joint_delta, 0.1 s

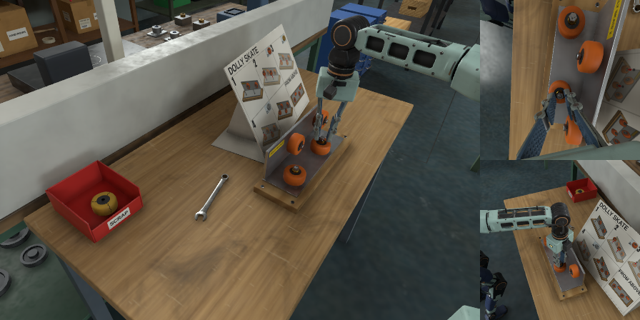R joints -89 -72 -103 60 -68 89 -125, 337 -561 97, 0 0 -100, 100 5 0, 22. Torso joints 378. Camera 408 220 615, 16 -74 -65, -97 -25 5

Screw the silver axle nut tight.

R500499500500499499500486
